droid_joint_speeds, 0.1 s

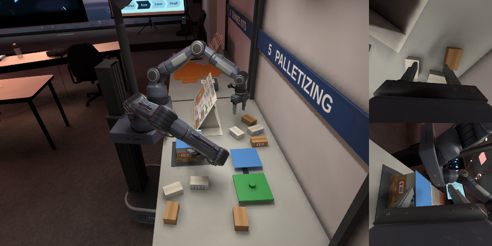R joints 42 61 23 77 -4 110 -45, 344 -270 160, -75 64 -20, -4 26 97, 90. L joints -11 61 -2 62 -20 61 -28, 612 106 132, 0 0 -100, 75 66 0, 66. Torso joints 582. Base. Camera 530 -1178 919, -18 80 -57, 98 17 -7

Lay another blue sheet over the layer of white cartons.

[-0.04, -0.02, 0.01, 0.08, 0.04, -0.08, 0.04, 0.18, 0.00, 0.00, 0.00, 0.00, 0.00, 0.00, 0.00, 0.40, 0.000, 0.000, 0.000, 0.00]
